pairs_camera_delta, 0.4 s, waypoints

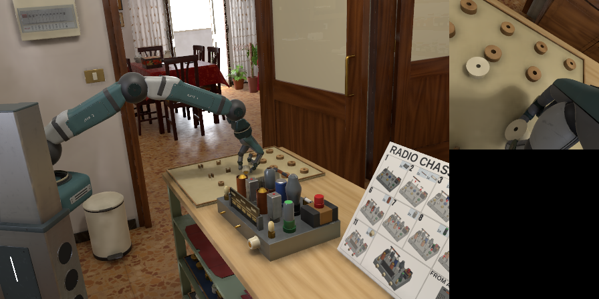R 82 70 1550, -30 89 34, 95 25 18, 15, tips 15 26 124, 15 66 125, 7 44 63. Base. Camera 1422, -8 -94 -32

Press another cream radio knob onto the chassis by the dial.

position x=+0 y=+2 z=+1 grip=-14 thumb thumb_x=+1 thumb_y=+9 thumb_z=-2 index index_x=+1 index_y=-9 index_z=-2 middle middle_x=+0 middle_y=+0 middle_z=+0 | base forward=+0 left=+0 turn_left=+0.0
